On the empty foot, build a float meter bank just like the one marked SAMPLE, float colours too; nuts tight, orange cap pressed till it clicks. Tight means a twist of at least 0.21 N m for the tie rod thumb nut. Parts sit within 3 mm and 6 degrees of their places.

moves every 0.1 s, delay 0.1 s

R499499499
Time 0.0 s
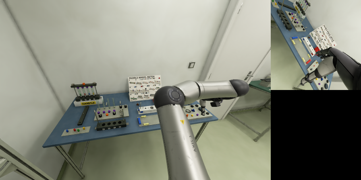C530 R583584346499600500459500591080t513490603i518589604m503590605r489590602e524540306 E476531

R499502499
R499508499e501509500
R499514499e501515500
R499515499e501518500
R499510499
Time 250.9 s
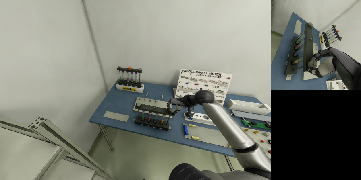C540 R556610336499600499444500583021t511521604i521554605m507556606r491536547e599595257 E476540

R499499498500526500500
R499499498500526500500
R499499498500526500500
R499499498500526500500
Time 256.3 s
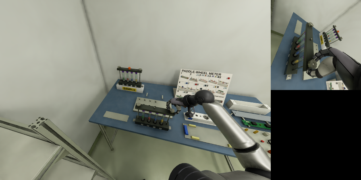C540 R556610336499600499437500578032t512516604i520561605m505561605r492534555e599594257 E476540

Rt500504500i500495500m500495500
Rt500504500i500495500m500495500
Rt500504500i500495500m500501500
Rt500506499i500497499m500497499
Rt501518495i499492497m500491496r500500498
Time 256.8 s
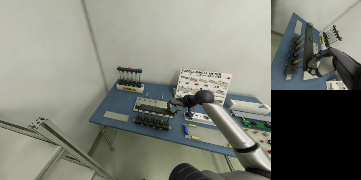C540 R556610336499600499437500578023t513521604i520556605m505557605r492534554e599594257 E476540

Rt502523492i498489496m500488495
Rt502521493r500500497
Rt502522493i498488497m499488496
Rr500500498
Rr500500498
hold
Rt501522493r500500498
R499499499500502500500
R499499499500507500500i499488496r500501498
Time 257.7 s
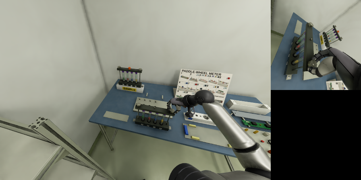C540 R556610336499600499437500578022t513521604i519556605m505557605r492534550e599594257 E476540

R500500499500513500500
R500500500500517500500
R500500500500518500500t502523492m500487495r500501499e499503498
R500500500500518500500t504526491i498487496m500486494
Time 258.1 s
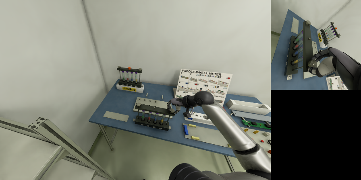C540 R556610336499600499449500586022t511521604i520555605m505557605r492535548e599595256 E476540

R500499500500518500500t506529489i498486495m499484493
R500500500500519499500t507530488i497485495m499482493r500501499
R501500500500519499500t508530487i497486495m498482492
R501500499500519499500t510530487
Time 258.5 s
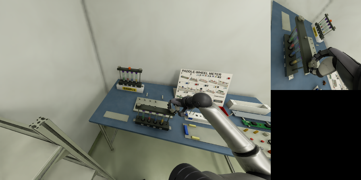C540 R555610336499600500467500594021t508522604i520554605m506557605r492536547e599595256 E476540

R501499499500517500500
R501499500500514500500
R500499500500511500500
R500499500500508500500
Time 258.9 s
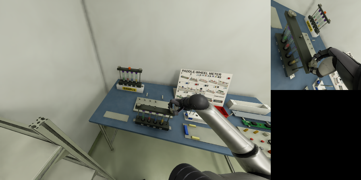C540 R555610336499600500483500599020t509523604i520555605m503557605r492536547e599594256 E476540

R500499500500507500500
R500499500500506500500t510529488i497484494
R500499499500507499500
R500499499500507499500
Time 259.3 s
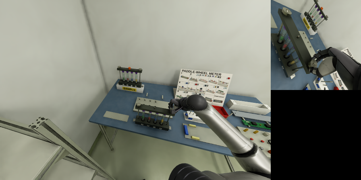C540 R555610336498600500492500600020t509523604i521554605m503557605r492536547e599593257 E476540

R500499499500507499500
R500499499500507500500
R500499499500507500500t510530487
R500499499500506500500
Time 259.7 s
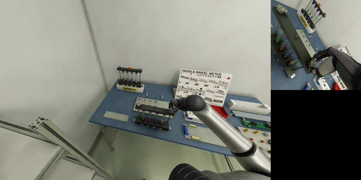C540 R555610336499600501499499600020t510523604i521554605m503557605r492536547e600593258 E476540

R500499499500506500500
R500499499500506500500
R500499499500507500500
R500499499499507499500
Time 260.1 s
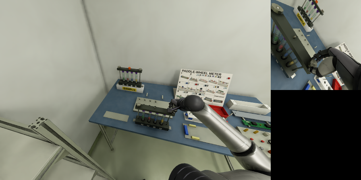C540 R555610336499600501506499600020t511523604i521554605m503557605r492536547e600592258 E476540

R500499499499507499500
R500499499500507499500
R500499499500507500500
R500499499500507500500
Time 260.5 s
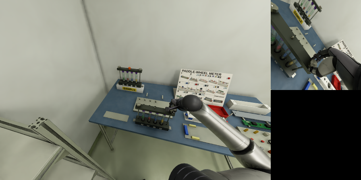C540 R555610336499600501513500599020t511523604i521554605m503557605r492536547e600591260 E476540

R500499499500507500500
R500499499500507500500t510530487i497483493
R500499499500506500500
R500499499500506500500
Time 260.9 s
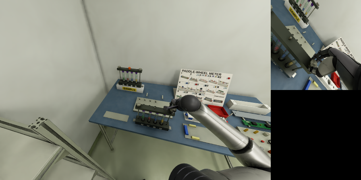C540 R555610336499600501520499598020t511522604i521554605m503557605r492536547e600590261 E476540

R500499499500508500500
R500499499500512500500
R499499499500515500500
R499499499500517499500
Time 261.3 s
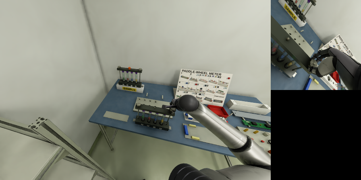C540 R555610336499600501529499596020t512522604i522554605m503556605r492536547e600589263 E476540

R500499499500518500500
R500499499500519500500
R500499498500519500500t510530487i495482493
R500499498500519500500
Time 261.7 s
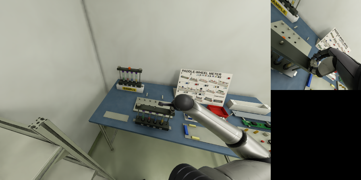C540 R555610336499600501545500589020t512522604i522554605m503556605r492536547e599586266 E476540

R500499498500518499500
R500499498500515500500
R500499498500511500500t508530487i498482493
R500499498499508500500
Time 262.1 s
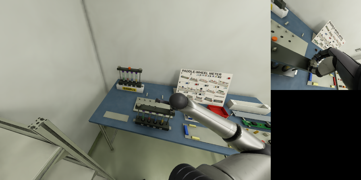C540 R555610336499600501563499577021t513522604i519555605m503556605r492536547e598583271 E476540

R500499498499507500500
R500500498500507500500
R499499499500499500500
hold
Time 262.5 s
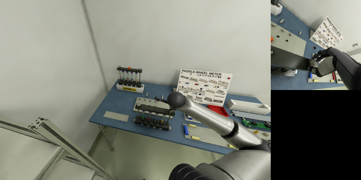C540 R555610336499600501569500573021t513522604i521555605m503556605r492536547e598582273 E476540

R499499499500496500500
hold
hold
R499499499500504500500
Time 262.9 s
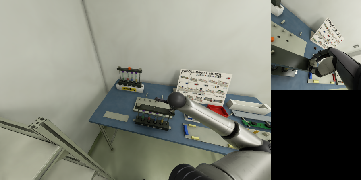C540 R555610336499600501566500575020t514522604i521555605m503556605r492536547e598582272 E476540

R499499499500508500500t506530487
R499499499500512500500
R499499499500513500500
R500499498500513500500
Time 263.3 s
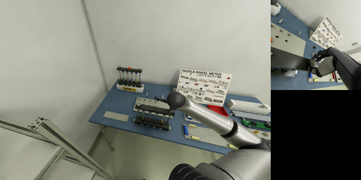C540 R555610336499600502572500570020t512522604i521554605m503556605r492536547e597580275 E476540

R499499499500500500500
hold
hold
hold
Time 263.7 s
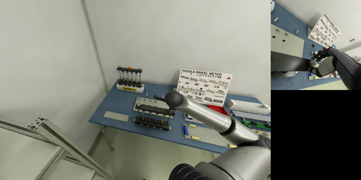C540 R555610336499600501573500568020t512522604i521554605m503556605r492536547e597580275 E476540

hold
hold
R499499499500504500500
R499499499500508500500
R499499499500511500500
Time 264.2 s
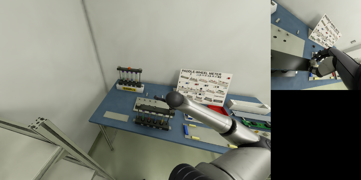C540 R555610336499600501574500568020t512522604i521554605m503556605r492536547e597580276 E476540

R499499499500513500500
R499499499500513500500
R500499498500512500500
R499499498500509499500
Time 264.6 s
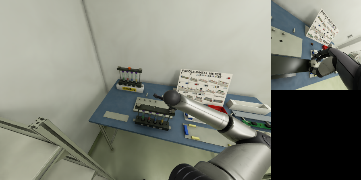C540 R555610336499600502581500559020t510522604i521554605m503557605r492536547e596578278 E476540

R499499499500499500500t511530487i496482493m502482492
R499499499500496500500
hold
Rt511531487i498483494m498484494
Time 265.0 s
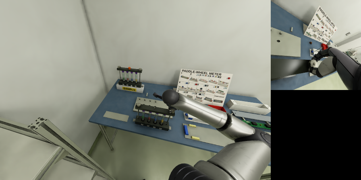C540 R555610336499600502582500557022t511521604i519555605m507557605r492536547e596578278 E476540

hold
hold
Ri497482493m499484493
Re501496500
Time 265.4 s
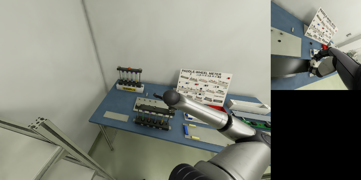C540 R555610336499600502582500557022t512522604i520555605m506557605r492536547e596578278 E476540

hold
Rt500527489i499483494m499483493
Rt492518491i501487495m499485493
Rt492507497i500487495m499484494
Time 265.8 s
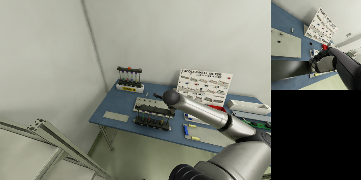C540 R555611336499600502582500557000t524546596i517549604m505552604r492536547e595577277 E476540

Rt492506498i499487495
Rt492506498i499486495
Rt492507497m499484493
Rt492508496i498485494m499483492
R495498494500500500500i497484494
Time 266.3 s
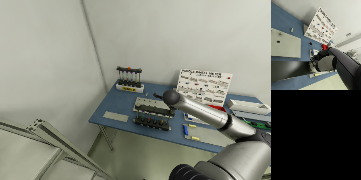C540 R555611336499600502582500557000t525546596i520549605m504551605r492536547e595577277 E476540

R495498494500503500500
R496498494500507500500t493508496
R496498494499510500500i499484493m503483492
R496498494499512500500t493509495e496494508
